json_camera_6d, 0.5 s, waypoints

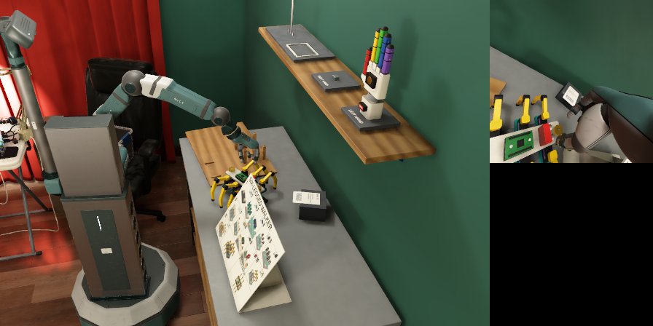R 18 -12 1798, 0 82 58, 99 10 -14, 23, tips 14 19 125, 16 72 127, 6 44 74. Base. Camera 1258, 0 -81 -58
{"arm": {"position": [0.018, -0.012, 1.798], "rotation": [0.172, -0.571, 0.803, 0.985, 0.099, -0.140], "gripper": 0.023, "thumb": [0.014, 0.019, 0.125], "index": [0.016, 0.072, 0.127], "middle": [0.006, 0.044, 0.074]}, "base": [0.000, 0.000, 0.000]}

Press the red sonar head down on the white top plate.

{"arm": {"position": [-0.059, -0.058, 1.779], "rotation": [0.165, -0.570, 0.805, 0.986, 0.099, -0.132], "gripper": 0.034, "thumb": [0.014, 0.013, 0.124], "index": [0.015, 0.080, 0.125], "middle": [0.006, 0.044, 0.074]}, "base": [0.000, 0.000, 0.000]}
